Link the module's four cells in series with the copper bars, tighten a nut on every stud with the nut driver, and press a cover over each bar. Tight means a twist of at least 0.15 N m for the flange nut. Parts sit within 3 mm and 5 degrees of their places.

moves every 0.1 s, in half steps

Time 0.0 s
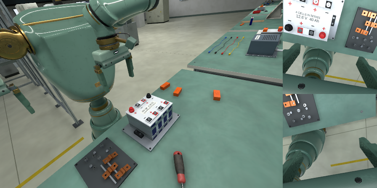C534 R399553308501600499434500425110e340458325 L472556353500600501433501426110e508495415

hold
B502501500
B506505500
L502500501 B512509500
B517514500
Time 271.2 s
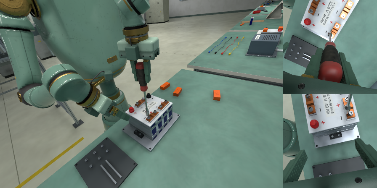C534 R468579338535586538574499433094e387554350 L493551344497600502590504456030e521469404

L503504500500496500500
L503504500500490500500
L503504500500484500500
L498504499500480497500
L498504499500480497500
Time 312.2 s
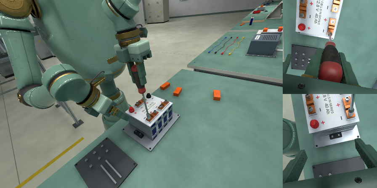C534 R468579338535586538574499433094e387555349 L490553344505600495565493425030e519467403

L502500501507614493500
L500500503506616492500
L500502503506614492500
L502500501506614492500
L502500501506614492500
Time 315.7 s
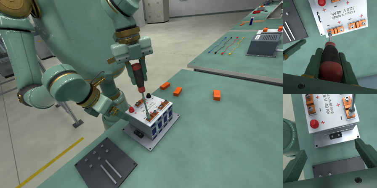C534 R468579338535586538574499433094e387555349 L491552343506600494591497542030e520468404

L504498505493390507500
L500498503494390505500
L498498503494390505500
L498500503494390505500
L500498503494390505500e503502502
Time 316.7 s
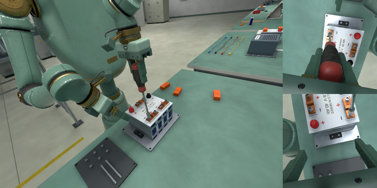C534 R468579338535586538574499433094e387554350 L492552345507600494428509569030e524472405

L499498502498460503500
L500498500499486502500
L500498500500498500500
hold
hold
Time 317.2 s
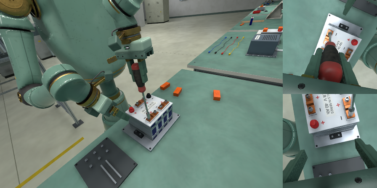C534 R468579338535586538574499433094e387554350 L492552344506600494417509555030e524472406

L499500502
L498502503
hold
L499502502
L500502500
L501502498
L502502497
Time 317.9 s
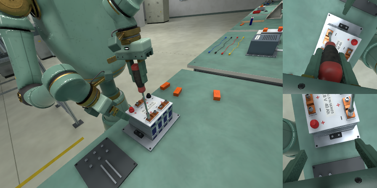C534 R468579338535586538574499433094e387554350 L491552345506600494417508555030e524473405

L504502498
L503502500498510499500
L502502497500520497500
L502500497501532496500
L502500497502542497500
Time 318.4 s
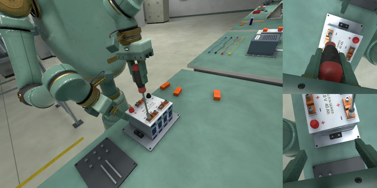C534 R468579338535586538574499433094e387554350 L492553344506600495425508565030e523473405

L502498497502548497500
L503500500501552496500
L500500497502562494500
L501502498502572494500
L501500498502580494500
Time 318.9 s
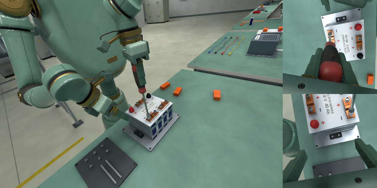C534 R468579338535586538574499433094e387554350 L492553344506600495468507594030e522472405

L500500500502582494500
L498498496505580493500
L497500498505580493500
L498502499503580495500
L498502499503582495500
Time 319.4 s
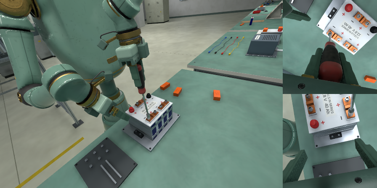C534 R468579338535586538574499433094e387554350 L491553343506600495540503592030e521470404

L498502499503582495500
L498502499503580495500
L498500499503580495500
L497500500503580495500
L500502503502582497500
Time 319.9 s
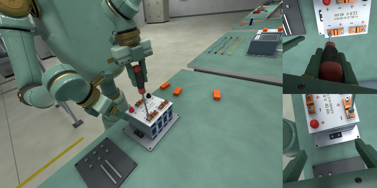C534 R468579338535586538574499433094e387554350 L491553343506600495591497542030e520469403

L500502503502582497500
L500500497505582496500
L498500496506580495500
L497502500503580495500
L497502500503582495500
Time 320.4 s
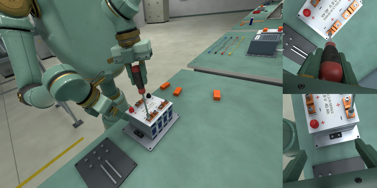C534 R468579338535586538574499433094e387554350 L490553343506600495595493470030e519468403

L499500502503582495500
L498500503503580495500
L500500500505580496500
L500502500505582496500
L498502503503582495500
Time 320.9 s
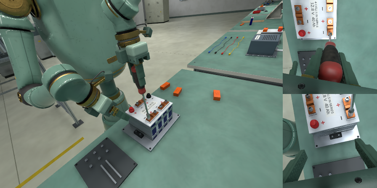C534 R468579338535586538574499433094e387554350 L490553344506600496550493414030e519467403

L498502503503580495500
L500500500505580496500
L502500501505580496500
L499500504503582495500
L500502503503582495500
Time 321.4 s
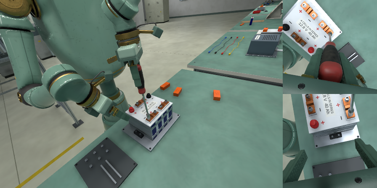C534 R468579338535586538574499433094e387554350 L490553345506600495480496402030e519465403

L502500501505582496500
L503500500505580496500
L503500500505580496500
L500502503503578495500
L500498500499480502500
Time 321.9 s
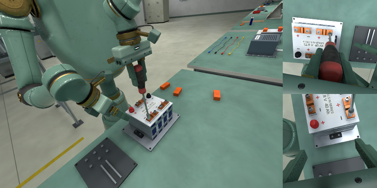C534 R468579338535586538574499433094e387554350 L491553345506600495420502440030e519465403

hold
L498498499499472502500
hold
hold
L500500500500502500500
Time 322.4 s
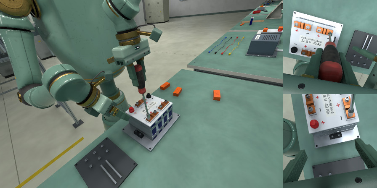C534 R468579338535586538574499433094e387554350 L491553345506600495435500424030e519465403

L500502500500506500500
L502504501500510500500
L502506501500512500500
L502506501500514500500
L498506499501514498500
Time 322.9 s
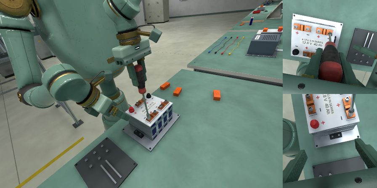C534 R468579338535586538574499433094e387554350 L491553345506600495429501429030e519465403

L498506499501512498500
hold
L499504502
hold
hold
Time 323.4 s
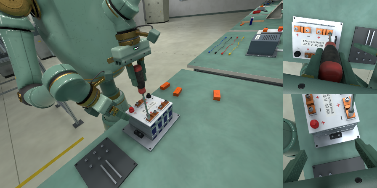C534 R468579338535586538574499433094e387554350 L491553345506600495426502433030e518465403

hold
L500504500500506500500
L500506503500514500500
L500506503500520500500
L500506503500520500500
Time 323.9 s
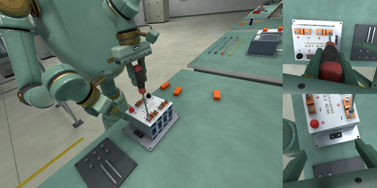C534 R468579338535586538574499433094e387554350 L491553345506600495420502440030e519465403

L501504498503520500500
L501504498503520500500
L499506502501520498500
L499506502501520498500
L502504501500516500500
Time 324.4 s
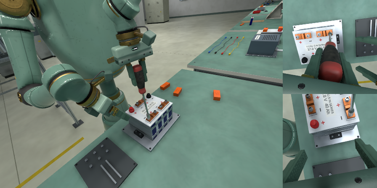C534 R468579338535586538574499433094e387554350 L491553345506600495411503455030e519465403

hold
hold
hold
L498506499501504498500
L498506499501510498500
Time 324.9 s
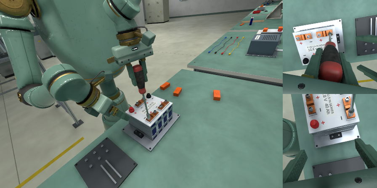C534 R468579338535586538574499433094e387554350 L491553345506600495410504457030e519465403

L499504502501516498500
L500506503500520500500
L502506504500522500500
L499504502501522498500
L499504502501520498500
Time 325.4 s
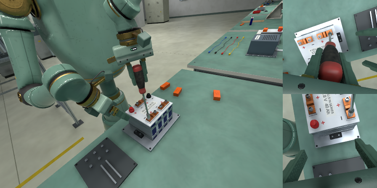C534 R468579338535586538574499433094e387554350 L491553345506600495404505473030e519465403

L499506502501520498500
L499506502501518498500
hold
hold
hold
L503504500502506501500
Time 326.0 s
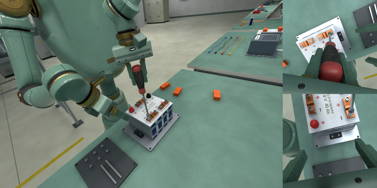C534 R468579338535586538574499433094e387554350 L491553345507600495402506482030e519465403

L503504500502514501500
L499506502501522498500
L502506501501526498500
L500506503501528498500
L500504503501528498500
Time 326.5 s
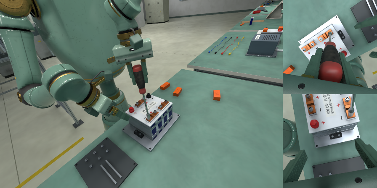C534 R467579338535586538574499433094e387554350 L492553345506600495400506499030e519465404

L500506503501526498500
hold
L497506500501506498500
hold
hold
